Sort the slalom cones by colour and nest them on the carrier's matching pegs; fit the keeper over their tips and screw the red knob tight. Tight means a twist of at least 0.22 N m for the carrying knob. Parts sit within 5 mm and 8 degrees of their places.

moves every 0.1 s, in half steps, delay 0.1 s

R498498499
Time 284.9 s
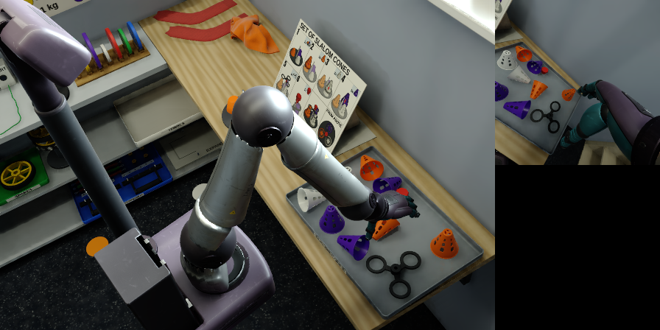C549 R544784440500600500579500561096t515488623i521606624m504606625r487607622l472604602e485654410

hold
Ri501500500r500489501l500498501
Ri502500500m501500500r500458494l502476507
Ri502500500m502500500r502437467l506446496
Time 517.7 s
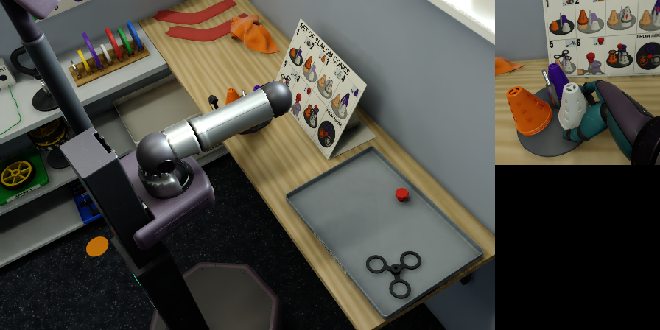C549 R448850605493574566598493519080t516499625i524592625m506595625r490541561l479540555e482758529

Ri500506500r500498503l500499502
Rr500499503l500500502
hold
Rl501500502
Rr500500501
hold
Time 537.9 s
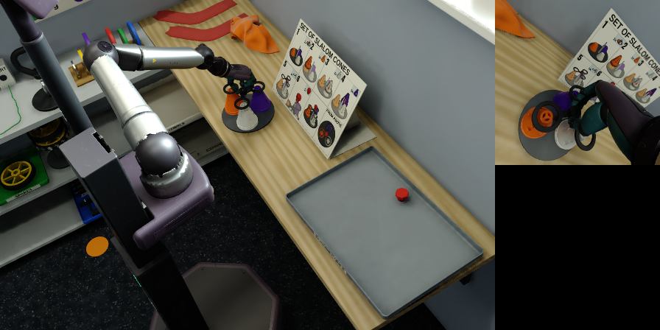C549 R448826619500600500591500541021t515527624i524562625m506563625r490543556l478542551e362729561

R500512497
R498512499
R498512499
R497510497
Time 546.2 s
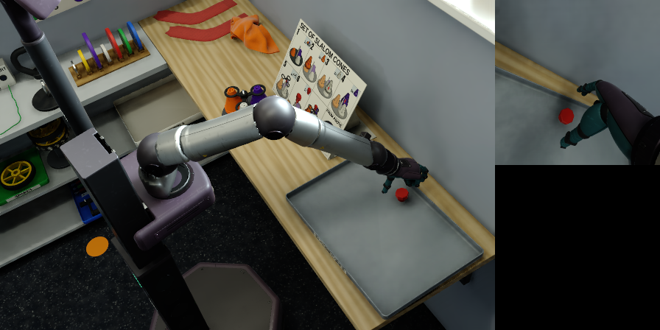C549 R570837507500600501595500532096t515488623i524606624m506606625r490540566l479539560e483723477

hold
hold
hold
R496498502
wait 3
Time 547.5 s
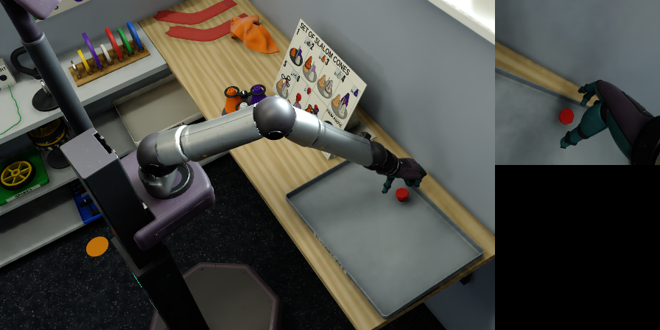C549 R569837507500600501595500532076t515488623i517606624m505552599r490540566l479539560e483723478

Rm501492479
Rm500498493
Rm500499495
hold
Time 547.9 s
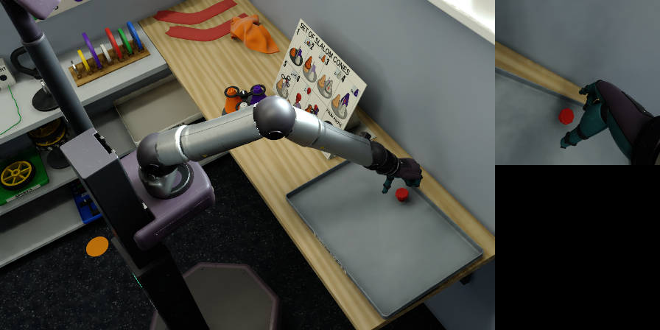C549 R569837507500600501595500532071t515488623i516604624m506543577r490540566l479539560e483723478

hold
hold
R497500500t500508501i499496501
Rt500517501i499488501
R496504502i500488501
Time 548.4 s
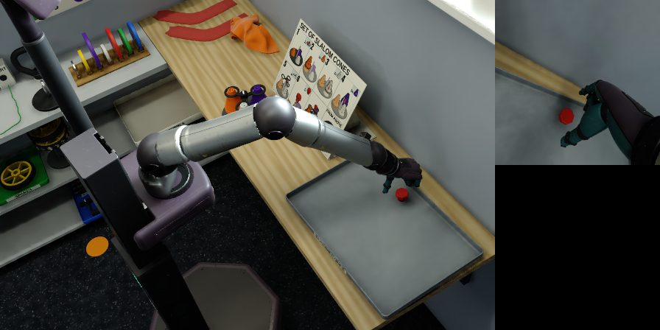C549 R569837507500600501595500532060t515496624i515598626m506543575r490540566l479539560e483723478

R497508500t500513500i500491499
R497512500t500514500i500491499
R497514500t500508500i500489500
R497514500t500507500i500489500
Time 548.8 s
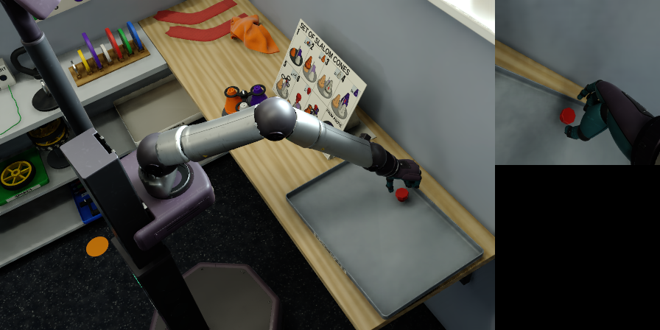C549 R569839507500600501595500532036t515513624i515584625m506543575r490540566l479539560e484725478

R496516499t500503500i500495500
R496518499498498499500t500501500
R496520499t500505500i500495500m500500498r500500499l500500499
R497520500t500501500i500497500m500500499r500500501
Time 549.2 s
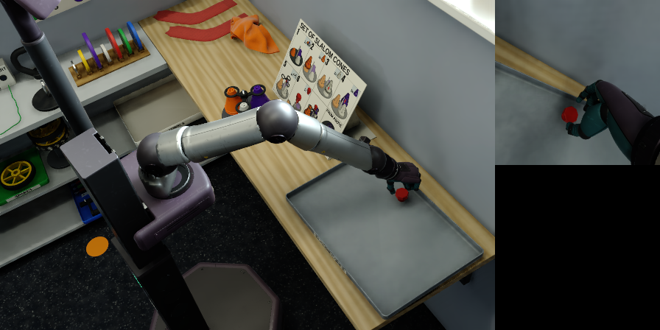C549 R569843507500600500595500533030t515516624i515578625m506543574r490540565l479539560e485727477

R498518499t500506499i500492499m500500499r500500499
R498516499500500500500t500499500i500502500m500500501r500500501
R497514500
R497512500l500500501
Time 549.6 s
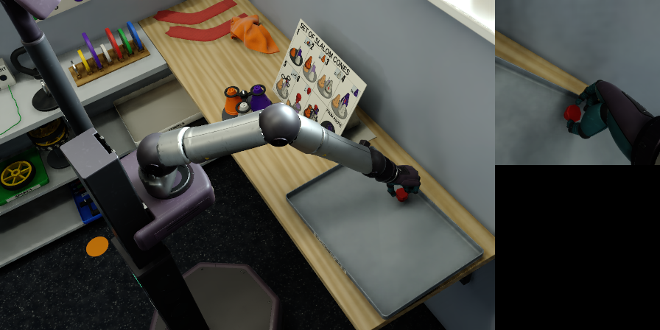C549 R569846507500600500594500533027t515518624i515576625m506543574r490540566l479539559e486730477

R497510500
R498506499
R497504500
hold
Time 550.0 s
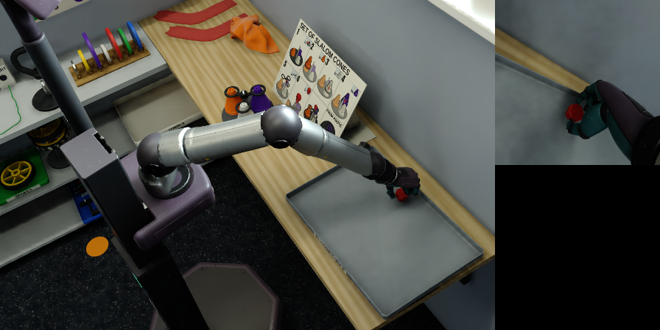C549 R569848507500600500594500533029t515517624i515577625m506543574r490540566l478539560e486731477

R497500500
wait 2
Rt500504500i500497500l501500499
Rt501508499i501493499m500500498r500500498l501501498
R498498499t500503500i500498500m500501500r500500499l501500500
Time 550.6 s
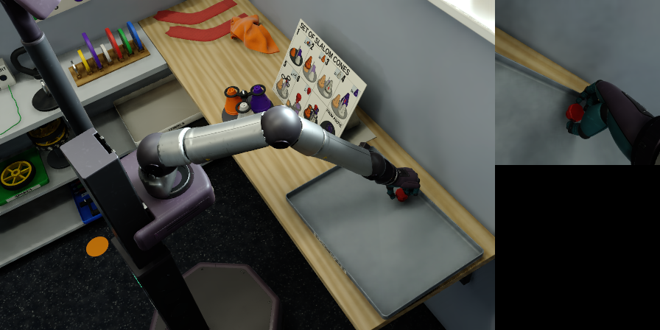C549 R569848507500600500594500533024t515520624i515574625m506543574r490540566l479539559e486731477

R500498497t500498500m500500501r500500501
Rm500500501r500500501l500500501
R500498497
hold
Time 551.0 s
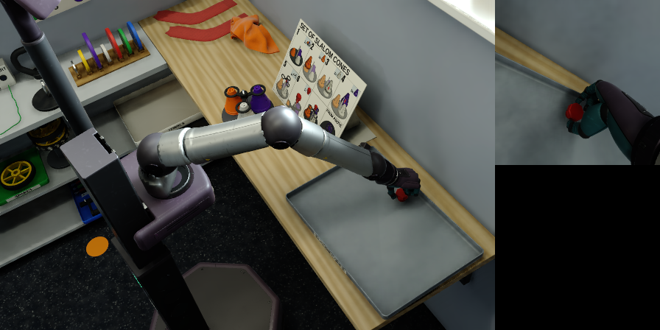C549 R569848506500600500594500533026t515518624i515575625m506543574r490540566l479539560e486731477

Rt500505500i500495500
hold
Rt500505500i500495500
Rt500499500i500499500
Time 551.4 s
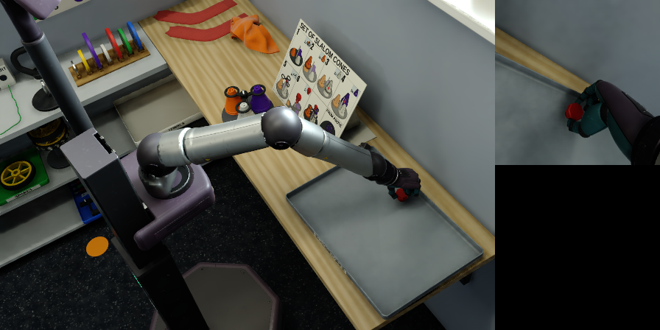C549 R569848506500600500594500533021t515522624i515572626m506543574r490540566l479539560e486731477

Rt500504499i500495499r500500499l500500499
Rt501508498i501491498m500500497r500500497l500500497
Rt501510498i501490498l501500497
Rm500500497r500500497
Rt500509499m500500497r500500497l501501498
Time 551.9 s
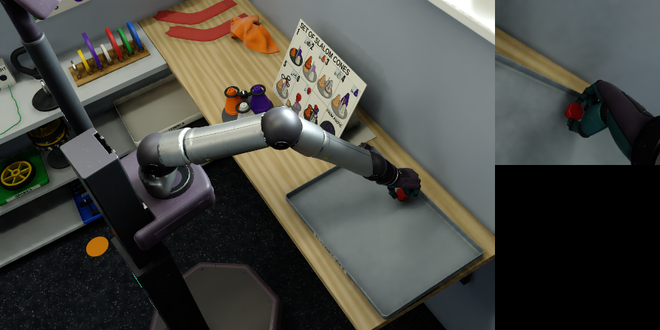C549 R569848506500600500594500533019t515523624i515570625m506543571r490540563l479539557e486731477

Rm500500497l501500498
Rm500500497r500500497l500500498
Rm500500497r500500497l500500498
R497496500
R497492500m500500497r500501497l500501498
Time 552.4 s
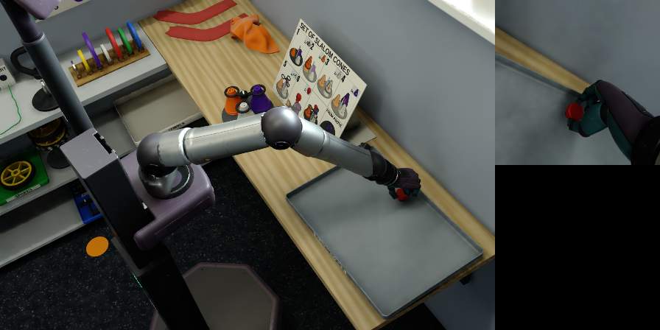C549 R569848506500600500594500533019t515523624i515570625m506543567r490540559l479540554e486731477

R497486500
R497478500
R493468502m500501498r500501499l500501499
R488460505
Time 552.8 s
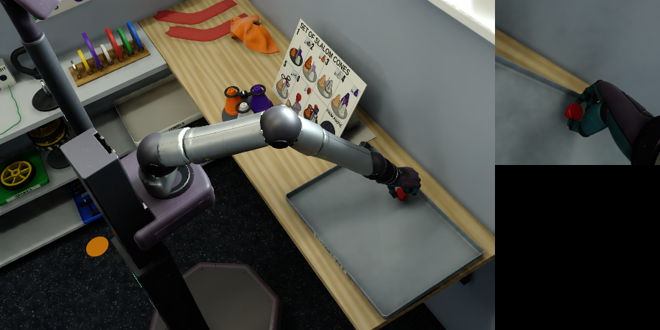C549 R569846506500600500594500533019t515523624i515570625m506543564r490541557l479541552e485729477

R477450511
R466440518r499501499
R452434527
R440434535
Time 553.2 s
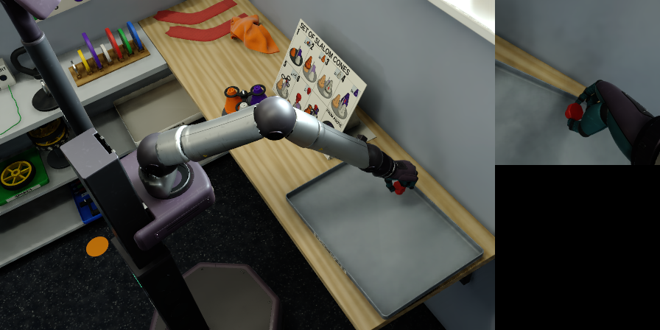C549 R565837508500600500595500533020t515523624i515570625m506544563r490542556l478541551e482719479

R429438541
R421446548
R414452552499498502500
R410460554
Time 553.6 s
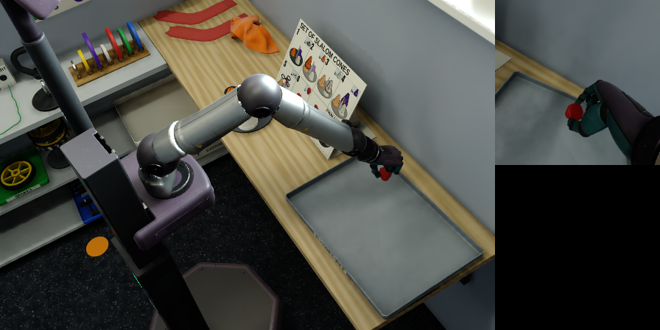C549 R553827516500600500595499533020t515523624i515570625m506544563r490542556l478541551e474705487

R407466557
R406470559500498500500
R406472561
R408472563500496500500
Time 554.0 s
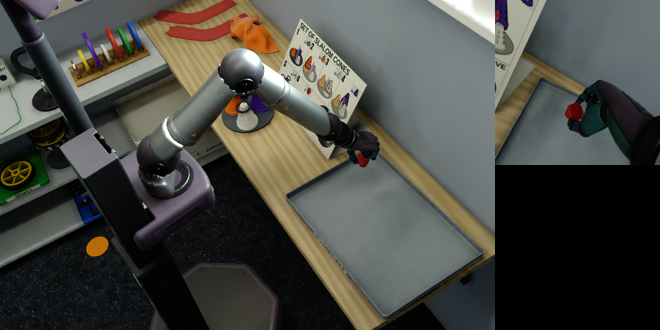C549 R538821526500600500594500534020t515523624i515570625m506544563r490542556l478541551e465695497

R408472565
R409474564
R411478565
R412482567500498500500
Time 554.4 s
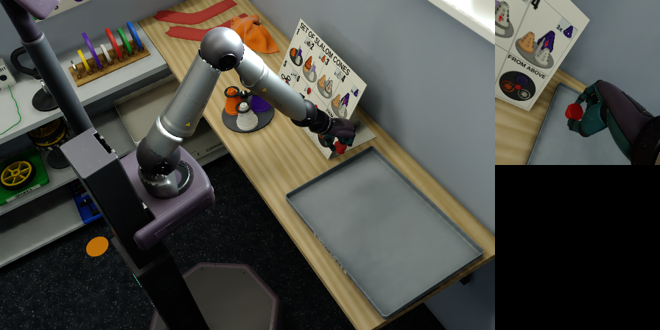C549 R522817537501600500594500535020t515523624i515570625m506544563r490542556l478541551e454689509

R414484571e436480561
R416486575500496500500e433484564
R419488578e428490570
R422492580499496502500e423496579
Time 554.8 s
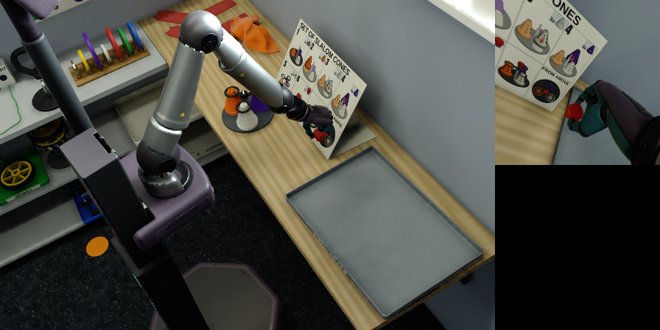C549 R507814550501600500593499536020t515523624i515570625m506544563r490542556l478541551e442685520

R425494583500496503500e417502579
R423494584e409506577
R422492583500496500500
R420492582
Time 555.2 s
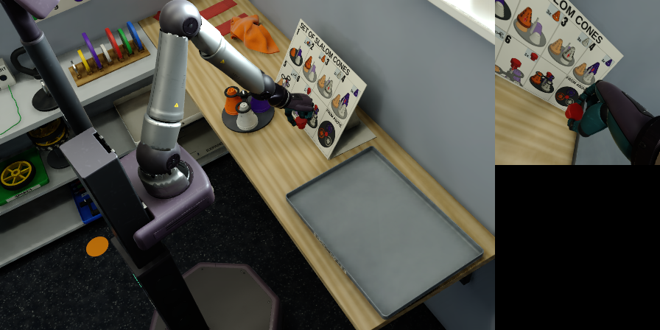C549 R494813565499600500592500538020t515523624i515570625m506544563r490542556l478541551e427686534

R422492580
R423492582500496500500
R422492583
R422492583500496500500
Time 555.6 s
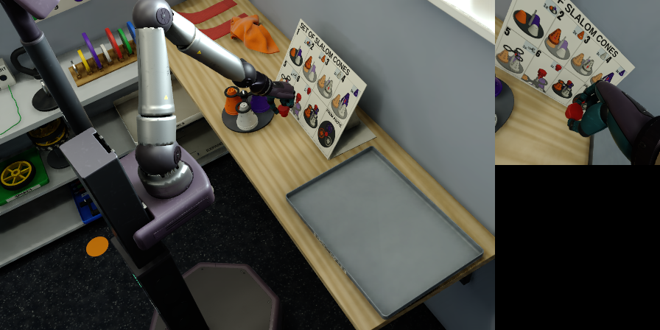C549 R481812580500600500592500540020t515523624i515570625m506544563r490542556l478541551e406690545

R423492582
R424492577
R428494573501498498500
R432498571
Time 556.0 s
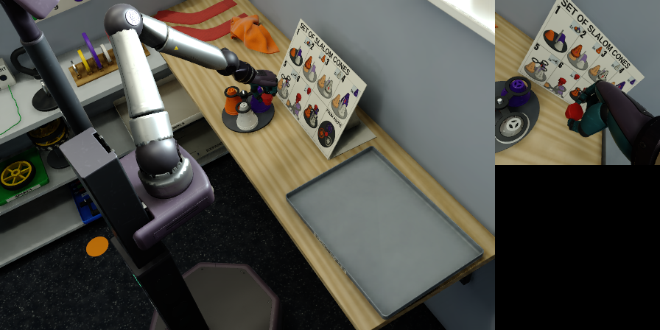C549 R468811594500600500591500541020t515523624i515570625m506544563r490542556l478541551e384700552

R438500568500498500500
R442504566
R447506560
R453510557e447556512
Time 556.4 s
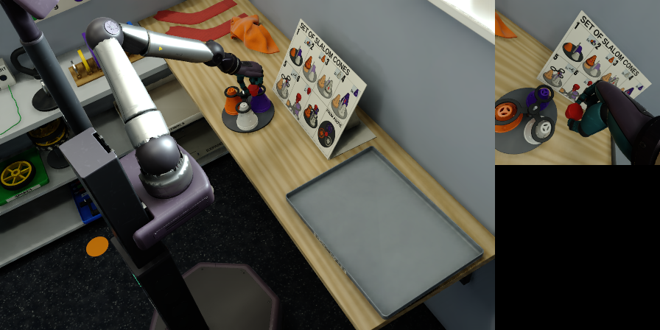C549 R457811607500600499591500542020t515523624i515570625m506544563r490542556l478541551e370710555

R459510549e457552510
R465510543e465546509
R472510532e475536507
R477510523t502510498m500501500e482528505
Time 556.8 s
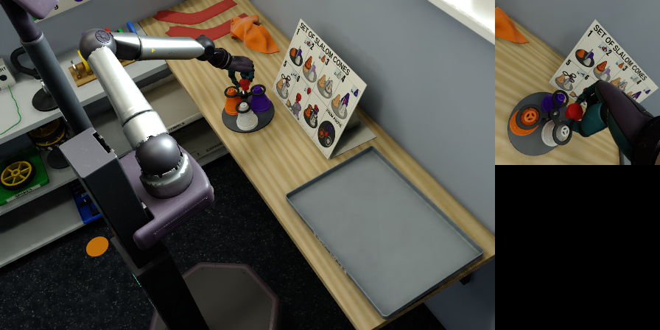C549 R450813616500600499591500542020t515523624i515570625m506544563r490542556l478541551e364718556

R485510514e488520505
R491508508e493516505
R495506503
R496504502
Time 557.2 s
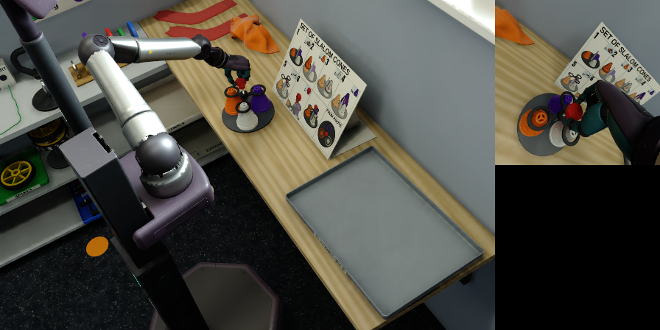C549 R448815619500600499591500542020t516523624i515570625m506545563r490542556l478541551e362721557

R497502500
hold
R500500497t500509498
hold
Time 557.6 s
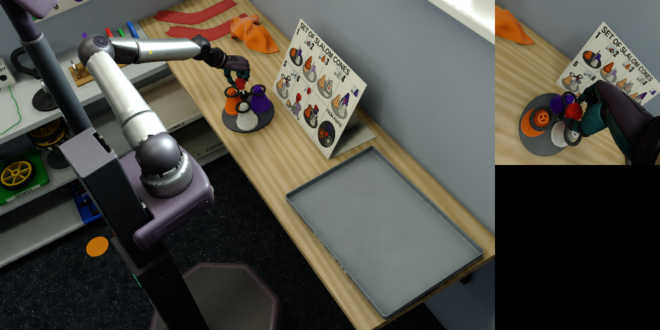C549 R447816619500600499591500542020t516523624i515570625m506545563r490542556l478541551e362722557

hold
hold
hold
R502498494
hold
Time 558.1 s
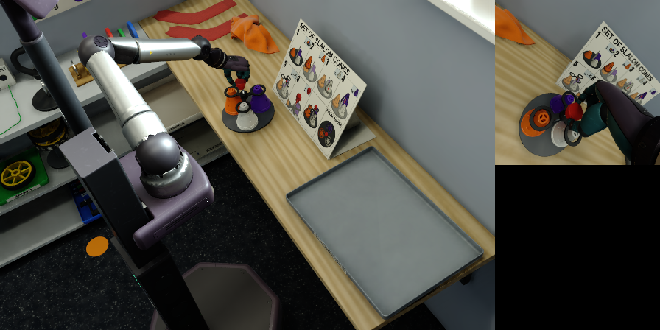C549 R447816619500600500591500542020t516523624i515570625m506545563r490542556l478541551e362721557

hold
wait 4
R501500498
R503504497
R503506497
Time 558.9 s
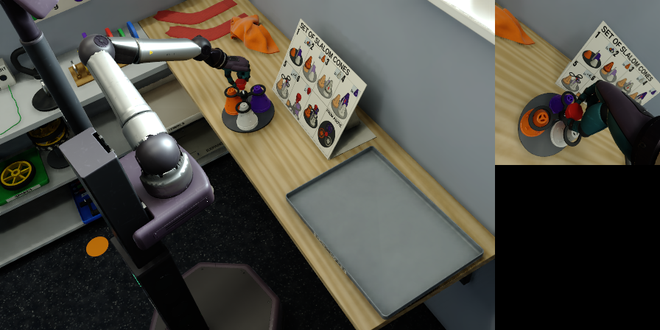C549 R448816619500600500591500542020t516523624i515570625m506545563r490542556l478541551e363721558

R503506497
R503504497
R503504497
R501504496
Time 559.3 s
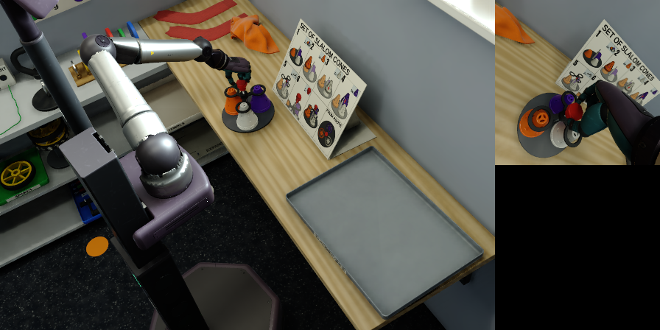C549 R448817619500600499591500542020t516523624i515570625m506545563r490542556l478541551e363722558

R500504497
R500504497
hold
R500502497
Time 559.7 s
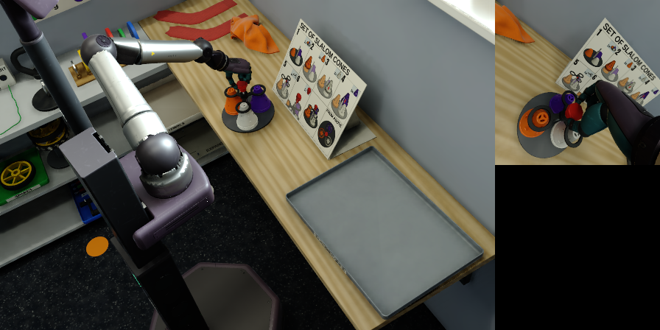C549 R448819619500600499591500542020t516523624i515570625m506545563r490542556l478541551e363722558

R500502497
R500502497t499509498
R500502497
R498502499
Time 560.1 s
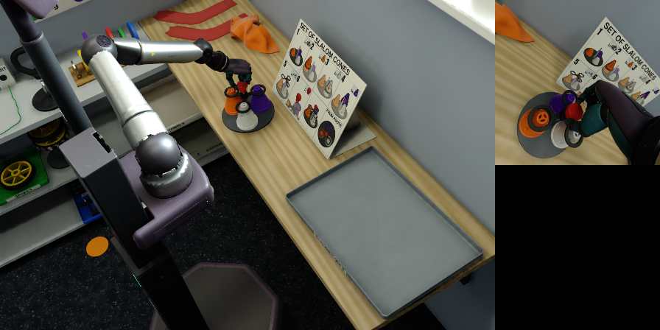C549 R448819619500600499591500542020t515523624i515570625m506545563r490542556l478541551e364722559

R498504499
R498504499
R500504497
R500504497
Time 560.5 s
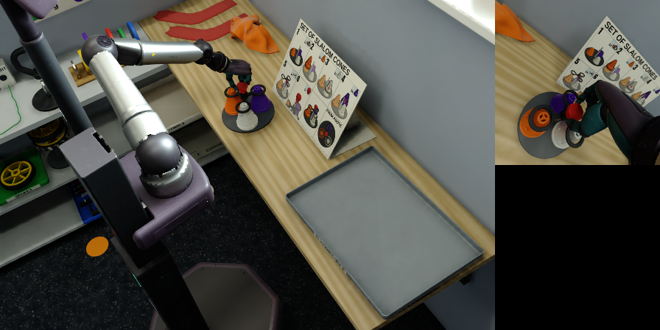C549 R448820619500600500591500542020t514523624i515570625m506545563r490542556l478541551e364723559

R500504497
hold
R500502497
hold
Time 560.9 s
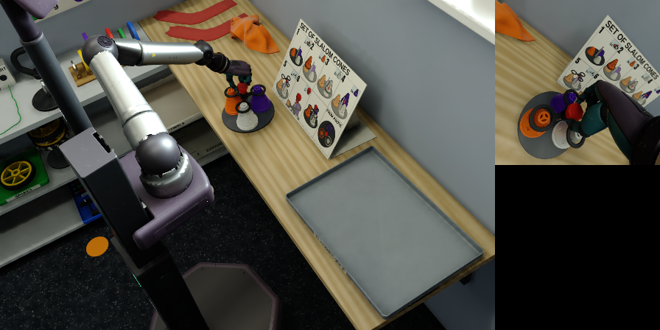C549 R448821619500600500591500542020t514523624i515570625m506545563r490542556l478541551e364724559

hold
Rt502510498
hold
R500500497
R500502497
hold
R500502497
R500498497
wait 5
Rt501505499i501495499m500500501r500500501l500500501
Rt500496500i500504500m500500502r500499502
Rt498495500i501505500m500500503l500499502
Rt493497500i507503500r500499502l501499502
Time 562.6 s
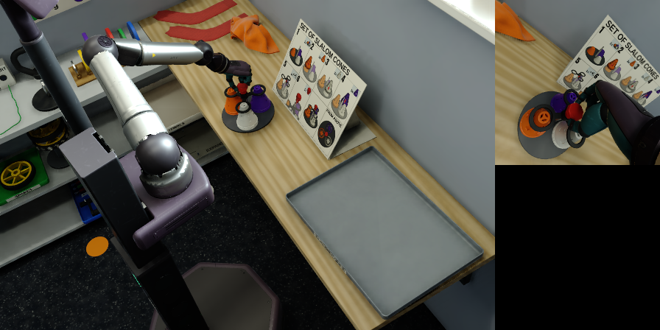C549 R448821619500600500591500542023t515521624i516572625m506545564r490542558l478541552e364723559

Rt486502500i514498500m500500502r500500502l501499502
Rt483507500i516493500m500500502r500500502
Rt487509500i512492500l500500501
Rt496509500i504491499m500500502r500500501l500500501
